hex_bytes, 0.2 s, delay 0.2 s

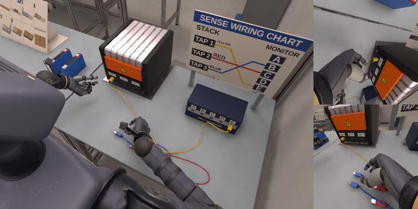R -120 796 465, -61 73 31, 45 0 89, 13, tips 15 27 124, 15 66 125, 7 43 74, -10 41 66, -21 39 60. L -292 713 673, 89 13 43, 22 -96 -15, 13, tips 15 -27 125, 15 -67 125, 6 -43 74, -10 -40 66, -21 -39 60. Base. Camera 1692, 0 80 60, 100 -1 0

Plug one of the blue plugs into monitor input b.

800800800800800800DCC8008008008008008008008008008008008008008008008027FD7F680F7FE7FFDAF800800800800800800800800800800800800800800800800800800
